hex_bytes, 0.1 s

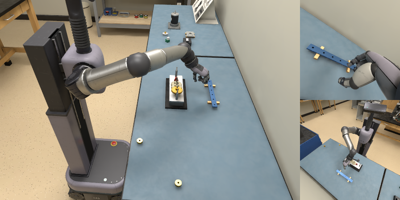R 258 673 905, 6 99 14, 91 0 -41, 22, tips 13 15 104, 13 64 106, 5 36 62, -8 34 55. Base. Camera 770, 0 66 75, 100 0 0

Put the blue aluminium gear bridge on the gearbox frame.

83F8A88448107B2738B9B800800800800800800800800800800800800800800800
